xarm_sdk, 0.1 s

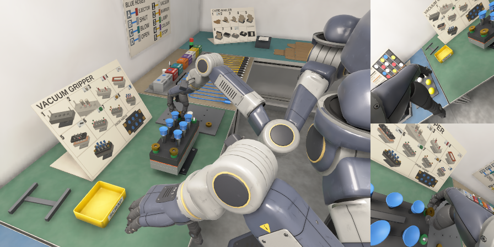R 527 -104 940, -1 0 -100, 98 -20 -1, 19, tips 15 28 124, 24 61 125, 6 63 125, -10 40 65, -21 39 59. L 335 357 999, 0 0 -100, -100 0 0, 96, tips 15 12 123, 21 -106 124, 4 -106 125, -13 -107 122, -28 -104 102. Base. Camera 210 572 1411, 32 -75 -57, -92 -40 0
right.set_servo_cartesian([527.3, -103.8, 940.2, -179.7, 0.3, 78.6])
right.set_gripper_position(168)
right.move_thumb(15.2, 28.3, 124.3)
right.move_index(23.9, 61.4, 125.4)
right.move_middle(6.0, 63.1, 125.4)
right.move_ring(-9.7, 40.4, 64.9)
right.move_little(-21.4, 39.1, 58.9)
left.set_servo_cartesian([334.9, 356.7, 999.4, 179.9, -0.2, -90.0])
left.set_gripper_position(850)
left.move_thumb(15.0, 12.0, 123.1)
left.move_index(21.1, -105.6, 124.2)
left.move_middle(4.0, -106.2, 125.3)
left.move_ring(-12.6, -106.9, 121.5)
left.move_little(-28.2, -104.4, 102.2)
base.move(0.0, 0.0, 0.0)

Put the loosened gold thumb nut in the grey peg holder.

right.set_servo_cartesian([527.1, -104.7, 940.6, -180.1, 0.1, 104.6])
right.set_gripper_position(26)
right.move_thumb(17.0, 48.2, 117.5)
right.move_index(22.0, 52.2, 122.2)
right.move_middle(5.5, 53.0, 121.1)
right.move_ring(-9.7, 40.3, 62.7)
right.move_little(-20.3, 39.1, 56.4)
left.set_servo_cartesian([335.1, 356.7, 999.4, 179.8, -0.2, -90.0])
base.move(-0.1, -0.1, 0.0)
